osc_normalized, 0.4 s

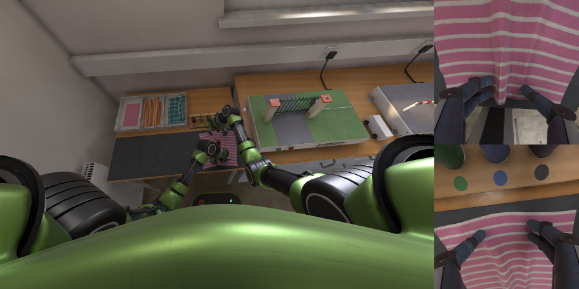R 552 -32 20, 0 -1 -100, 1 -100 1, 66, tips 0 -43 146, 12 41 147, -12 41 146. L 361 -36 20, 0 1 -100, 1 -100 -1, 43, tips 0 31 146, 12 -30 147, -12 -30 147. Base. Head -3 66. Camera 93 -3 877, 40 -2 -91, -5 -100 0

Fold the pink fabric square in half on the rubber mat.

[0.003, 0.022, 0.004, 0.000, 0.000, 0.000, -0.02, 0.000, 0.000, 0.000, 0.000, 0.000, 0.000, 0.000, 0.000, 0.000, 0.000, 0.015, -0.002, 0.000, 0.000, 0.000, 0.29, 0.000, 0.000, 0.000, 0.000, -0.006, -0.002, 0.000, 0.000, 0.000, 0.000, 0.000, 0.000, 0.000, 0.000]
